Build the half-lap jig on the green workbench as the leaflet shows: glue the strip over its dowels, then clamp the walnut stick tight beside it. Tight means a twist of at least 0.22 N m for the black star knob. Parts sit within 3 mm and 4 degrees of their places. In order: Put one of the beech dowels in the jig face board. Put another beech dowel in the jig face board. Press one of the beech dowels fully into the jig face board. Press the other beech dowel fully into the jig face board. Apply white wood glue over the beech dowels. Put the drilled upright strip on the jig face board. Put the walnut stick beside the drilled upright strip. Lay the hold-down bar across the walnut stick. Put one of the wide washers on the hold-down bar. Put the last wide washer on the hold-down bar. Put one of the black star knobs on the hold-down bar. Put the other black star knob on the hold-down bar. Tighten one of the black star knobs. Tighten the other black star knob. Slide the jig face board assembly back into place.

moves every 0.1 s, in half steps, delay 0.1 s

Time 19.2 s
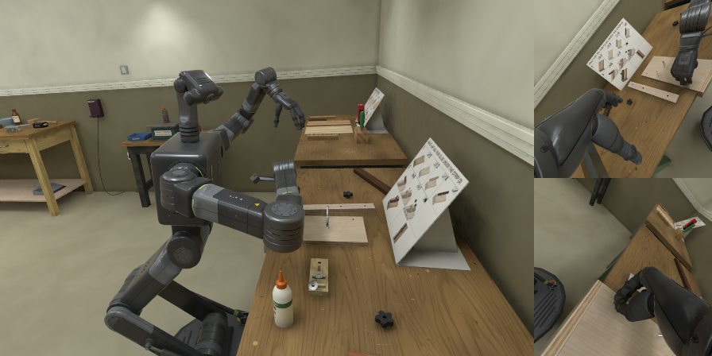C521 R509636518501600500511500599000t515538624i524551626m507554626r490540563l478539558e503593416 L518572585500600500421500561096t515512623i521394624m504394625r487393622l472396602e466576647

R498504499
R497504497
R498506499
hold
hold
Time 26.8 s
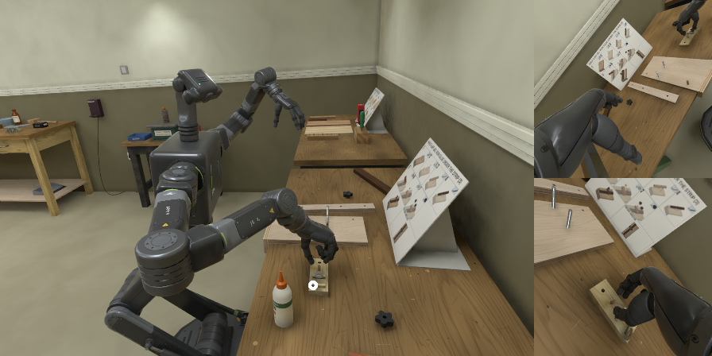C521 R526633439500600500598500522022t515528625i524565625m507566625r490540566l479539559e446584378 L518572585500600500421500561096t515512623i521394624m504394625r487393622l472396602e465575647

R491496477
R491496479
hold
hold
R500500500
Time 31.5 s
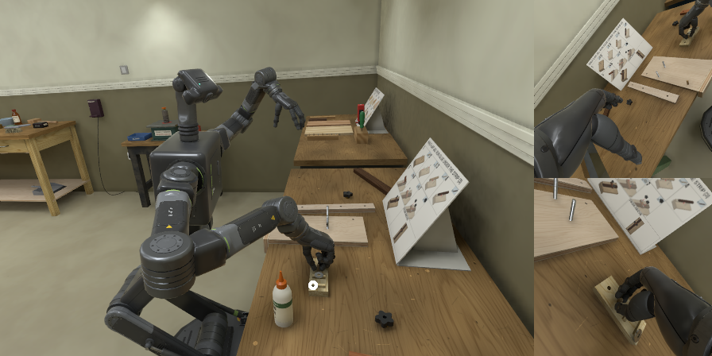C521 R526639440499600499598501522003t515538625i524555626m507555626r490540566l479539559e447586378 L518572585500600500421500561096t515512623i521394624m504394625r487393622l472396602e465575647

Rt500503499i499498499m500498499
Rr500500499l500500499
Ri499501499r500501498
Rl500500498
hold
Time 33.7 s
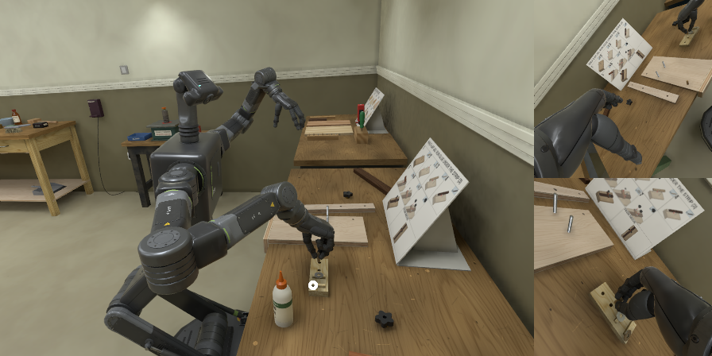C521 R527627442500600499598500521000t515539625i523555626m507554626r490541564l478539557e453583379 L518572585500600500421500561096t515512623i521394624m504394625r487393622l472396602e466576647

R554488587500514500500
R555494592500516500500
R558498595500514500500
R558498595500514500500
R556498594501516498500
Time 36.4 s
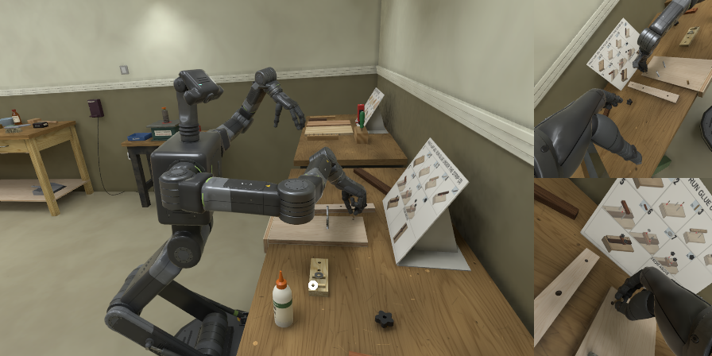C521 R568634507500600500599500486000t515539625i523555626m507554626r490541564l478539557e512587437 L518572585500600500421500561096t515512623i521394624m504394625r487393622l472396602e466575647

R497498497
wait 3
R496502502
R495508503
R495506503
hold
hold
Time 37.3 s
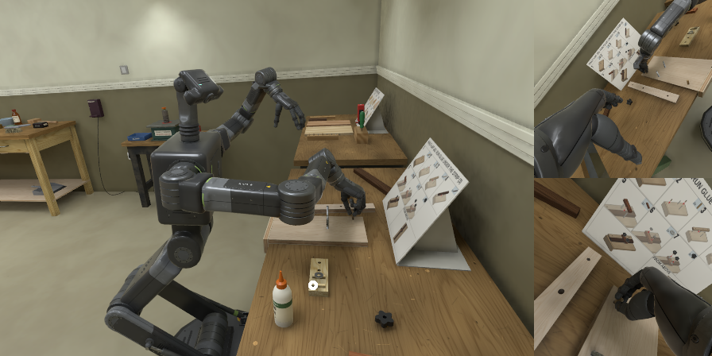C521 R567635508500600500599500486000t515539625i523555626m507554626r490541564l478539557e512588438 L518572585500600500421500561096t515512623i521394624m504394625r487393622l472396602e466575647

hold
hold
Ri500498499m499499499r500500499
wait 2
R498500499
R498502499
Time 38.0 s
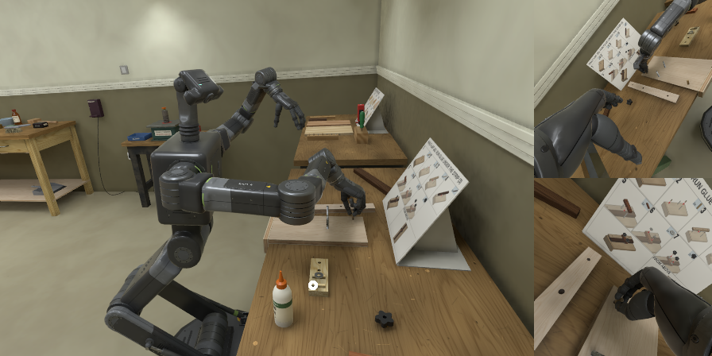C521 R567635508500600500599500486000t515539624i524554625m506554625r490541563l478539557e512588438 L518572585500600500421500561096t515512623i521394624m504394625r487393622l472396602e466575647

R498504499
R498504499
R498504499
R498502499
R498500499
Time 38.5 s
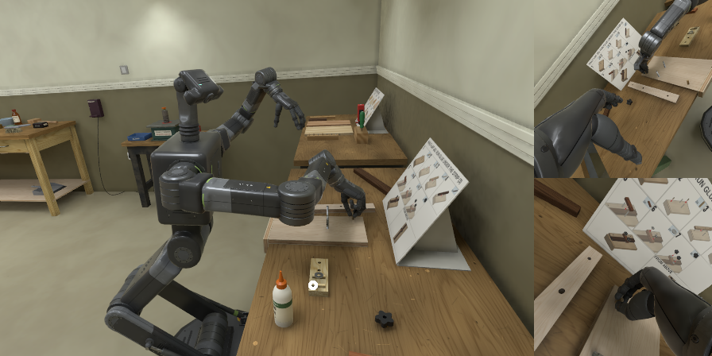C521 R567637508500600500599500486000t515539624i524554625m506554625r490541563l478539557e512589438 L518572585500600500421500561096t515512623i521394624m504394625r487393622l472396602e466575647

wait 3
Rt500501500i500501500
Rt500499500m500501500
Rt500498500i500502500m500502500
Rt500497500i500503500m500503500
Rt500497500i500503500m500504500
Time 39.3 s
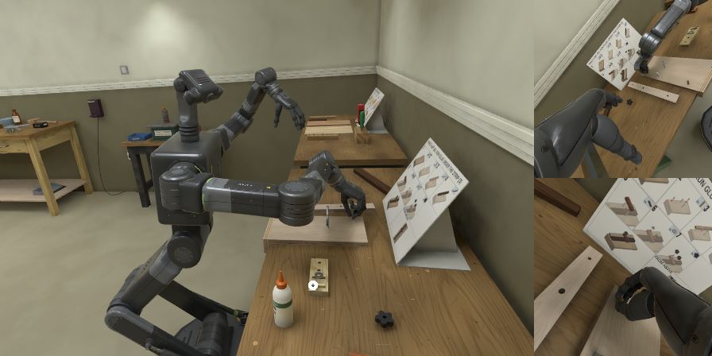C521 R567637508500600500599500486004t515537625i524556625m506555625r490541563l478539557e512589438 L518572585500600500421500561096t515512623i521394624m504394625r487393622l472396602e466575647

Rt500492500i500508500m500509500r500500501l500500501
Rt500491500i500509500m500510500r500500502l500500502
hold
Rr500500502l501500501
Rl501500501
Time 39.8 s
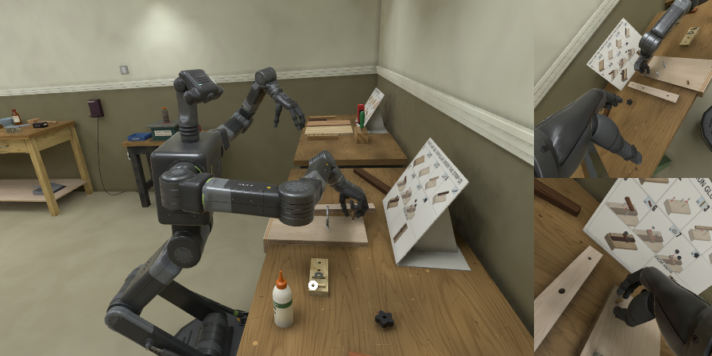C521 R567637508500600500599500486024t515528625i524566625m506566625r490541565l478539559e512589438 L518572585500600500421500561096t515512623i521394624m504394625r487393622l472396602e466575647

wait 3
R498490499
R500478497
R500468497
R497468497e502478501
R496476499
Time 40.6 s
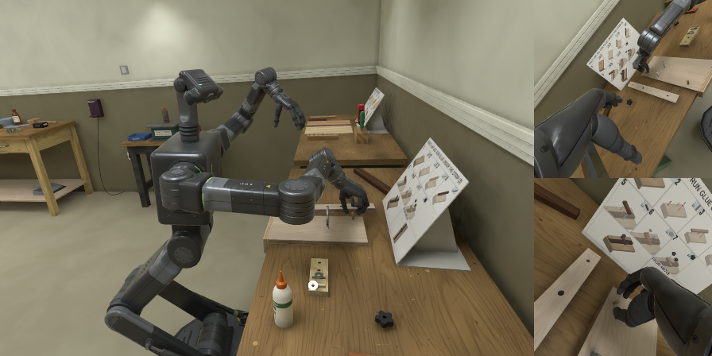C521 R568634508500600500599500486024t515527625i524566625m506566625r490541566l479539560e512587438 L518572585500600500421500561096t515512623i521394624m504394625r487393622l472396602e466575647

R498486499
hold
hold
hold
R497486497
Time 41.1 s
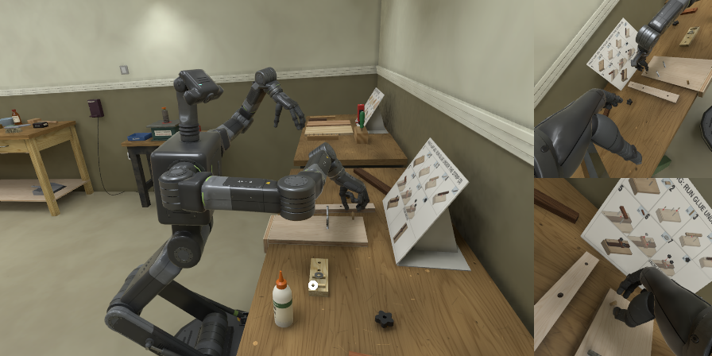C521 R568631508500600500599500486024t515527625i524566625m506566625r490541566l479539560e512585438 L518572585500600500421500561096t515512623i521394624m504394625r487393622l472396602e465575647

R497476497
R498472496
R498476499
R498484499
hold
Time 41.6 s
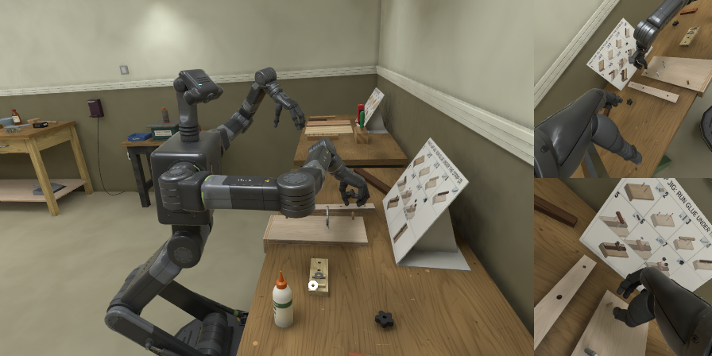C521 R567626508500600500599500486024t515527625i524566625m506566625r490541566l479539560e512582438 L518572585500600500421500561096t515512623i521394624m504394625r487393622l472396602e465575647

hold
Ri500501500
Rt515506500i501512502m501505502r500499501
Rt539524492i503536498m501522505r500500517l500499506
Rt550543477i503560485m500554499r496526548l496507529
Rt536556461i502561473m498575479r492578546l487541544
Rt503556456i500538477m498561473r493598516l480577522
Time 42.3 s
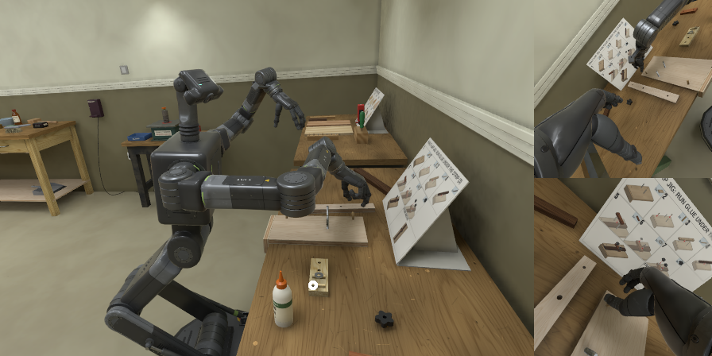C521 R567626508500600500599500486039t562556612i527614619m507605629r488549602l480541579e512582438 L518572585500600500421500561096t515512623i521394624m504394625r487393622l472396602e465575647

Rt490536471m498532478r496577484l484574496
Rt492515488i499505494m499505495r501526487l495539486
Rt497500501i496493507m499490508r501504496
Rt497485510i491463524m499454521r501475514l500492506
Rt488472513i491429528m500412503r503432511l507460513
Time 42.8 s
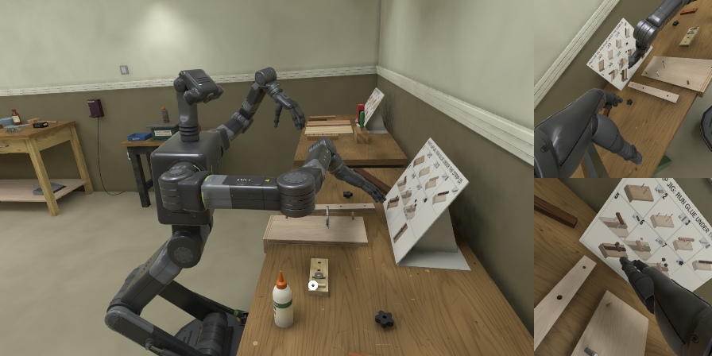C521 R567626508500600500599500486028t560600577i525640601m504647608r483637605l459616591e512582438 L518572585500600500421500561096t515512623i521394624m504394625r487393622l472396602e465575647

Rt476460506i494425516m502409465r506409477l516429492
Rt469458495i499444501m503442453r506431452l516435468
Ri501473496m502482468r504471453l518468458
Rt486485494i501490498l507494474
Rt494494499m500499494r500500492
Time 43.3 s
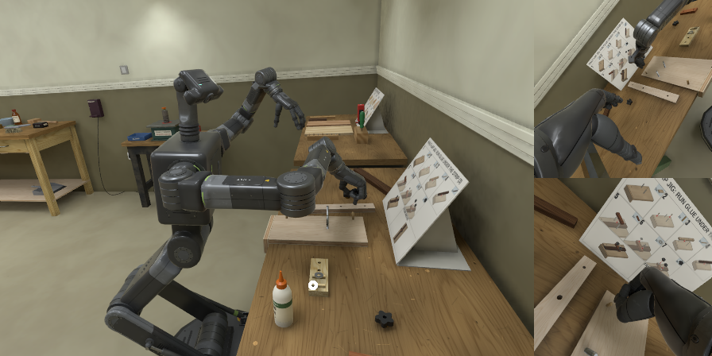C521 R567626508500600500599500486000t526548583i517551625m506544580r490540570l477539565e512582438 L518572585500600500421500561096t515512623i521394624m504394625r487393622l472396602e465575647

R500498497500498497500t498497499i501495499m500500495l501500497
R500494494502492491500t498498499i500497499l500500499
R497492492506484484500l500500499
R495490490511476478500
R495492490512474476500
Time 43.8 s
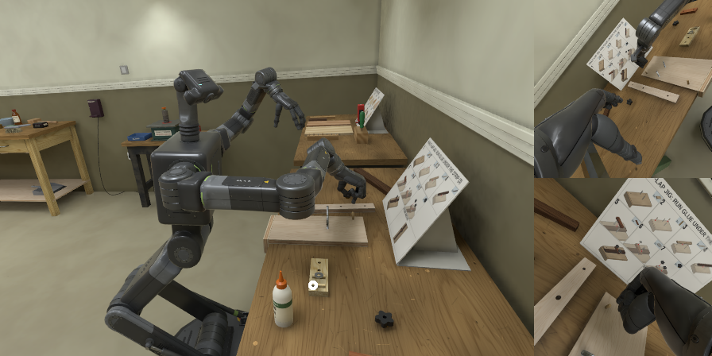C521 R568625507507600502600493493000t521544581i517547624m506544575r490540566l478539560e510584431 L518572585500600500421500561096t515512623i521394624m504394625r487393622l472396602e466575647

R497508492510480482500
R497526495506486490500
R498534496
R498528499e497512495
R498514499
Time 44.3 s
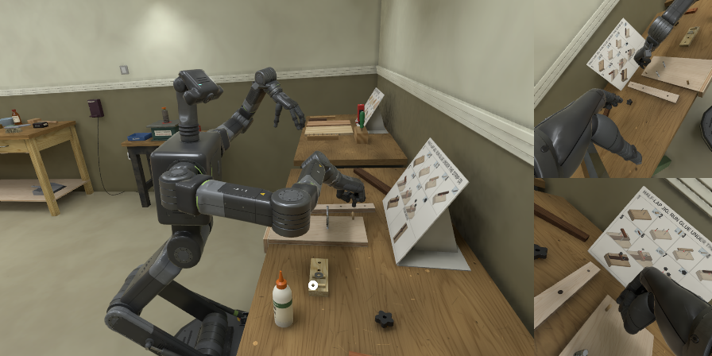C521 R568629506518598510598482506000t521544581i517547624m506544575r490540566l478539560e507589425 L518572585500600500421500561096t515512623i521394624m504394625r487393622l472396602e465575647

hold
hold
R497498497
hold
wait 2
R497504503
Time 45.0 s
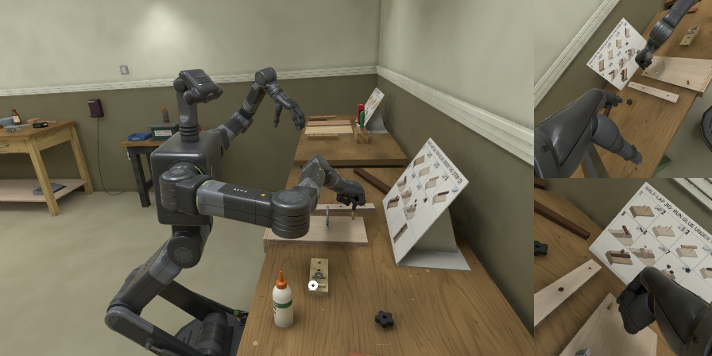C521 R568631506517598510598482506000t521544581i517547624m506544575r490540566l478539560e507589425 L518572585500600500421500561096t515512623i521394624m504394625r487393622l472396602e465575647

R495512509
R495514506
R497510500
R500506497
R501506496
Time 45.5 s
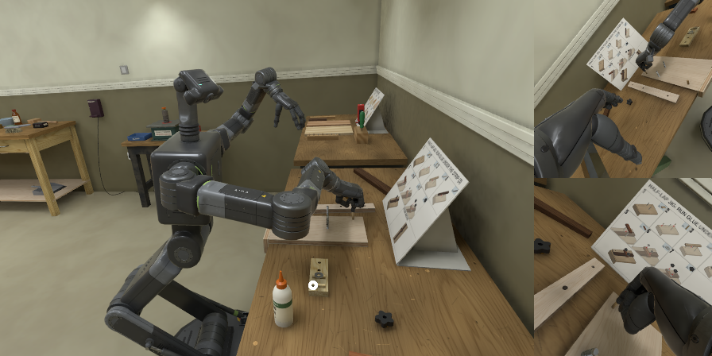C521 R568634508518598510598482506000t521544581i517547624m506544575r490540566l478539560e508591426 L518572585500600500421500561096t515512623i521394624m504394625r487393622l472396602e465575647

R500506494
R500508494
R500510494
R498514496500500500500i500501500
hold
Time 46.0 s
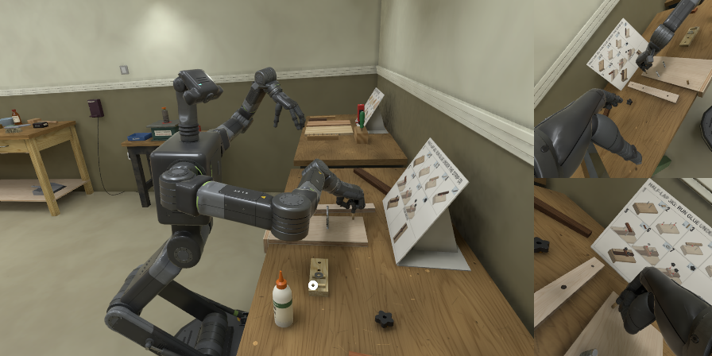C521 R568635507518598511598481506000t521544581i518546624m506544575r490540566l478539560e507592426 L518572585500600500421500561096t515512623i521394624m504394625r487393622l472396602e465575647

hold
Ri499504502
Ri499505502
hold
Ri500502500
